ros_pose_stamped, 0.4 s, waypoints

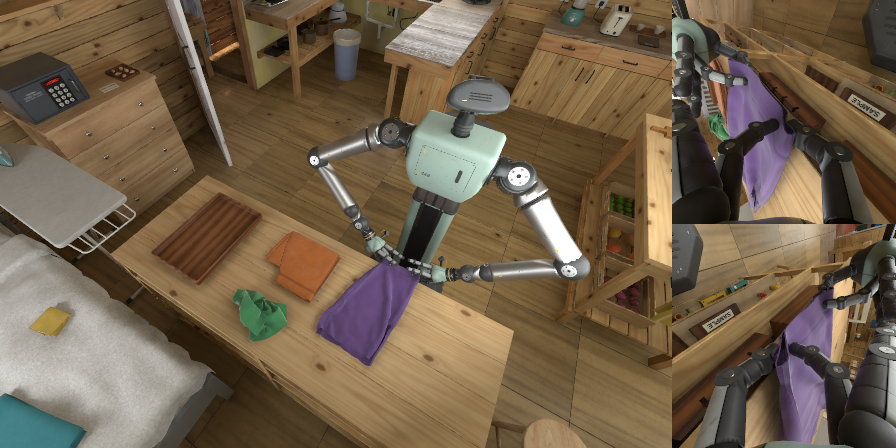R 299 -65 9, 21 79 -57, 15 55 82, 8, tips 0 -12 145, 23 100 132, 0 13 147, -23 99 132. L 298 79 11, 21 -79 -57, -15 55 -82, 7, tips 0 12 145, 23 -101 130, 0 -13 147, -23 -102 129. Base. Camera 1086 86 1312, -53 -30 -80, -51 86 2
right_pose: {position: {x: 0.2989, y: -0.0648, z: 0.0093}, orientation: {x: 0.116, y: 0.879, z: 0.458, w: 0.060}}
right_gripper: {position: 0.0078}
right_thumb: {thumb_x: 0.0000, thumb_y: -0.0124, thumb_z: 0.1453}
right_index: {index_x: 0.0230, index_y: 0.1000, index_z: 0.1315}
right_middle: {middle_x: 0.0000, middle_y: 0.0131, middle_z: 0.1469}
right_ring: {ring_x: -0.0230, ring_y: 0.0992, ring_z: 0.1322}
left_pose: {position: {x: 0.2978, y: 0.0789, z: 0.0112}, orientation: {x: -0.115, y: 0.879, z: -0.459, w: 0.059}}
left_gripper: {position: 0.0071}
left_thumb: {thumb_x: 0.0000, thumb_y: 0.0118, thumb_z: 0.1453}
left_index: {index_x: 0.0230, index_y: -0.1013, index_z: 0.1304}
left_middle: {middle_x: 0.0000, middle_y: -0.0130, middle_z: 0.1469}
left_ring: {ring_x: -0.0230, ring_y: -0.1024, ring_z: 0.1289}
base: {forward: 0.0000, left: 0.0000, turn_left: 0.000}

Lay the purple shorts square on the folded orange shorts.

right_pose: {position: {x: 0.2989, y: -0.0648, z: 0.0092}, orientation: {x: 0.116, y: 0.880, z: 0.458, w: 0.060}}
right_gripper: {position: 0.0000}
right_thumb: {thumb_x: 0.0000, thumb_y: 0.0010, thumb_z: 0.1409}
right_index: {index_x: 0.0230, index_y: 0.1005, index_z: 0.1305}
right_middle: {middle_x: 0.0000, middle_y: -0.0040, middle_z: 0.1407}
right_ring: {ring_x: -0.0230, ring_y: 0.1008, ring_z: 0.1302}
left_gripper: {position: 0.0000}
left_thumb: {thumb_x: 0.0000, thumb_y: -0.0028, thumb_z: 0.1408}
left_index: {index_x: 0.0230, index_y: -0.1008, index_z: 0.1304}
left_middle: {middle_x: 0.0000, middle_y: 0.0066, middle_z: 0.1401}
left_ring: {ring_x: -0.0230, ring_y: -0.1009, ring_z: 0.1309}
base: {forward: 0.0000, left: 0.0001, turn_left: 0.000}
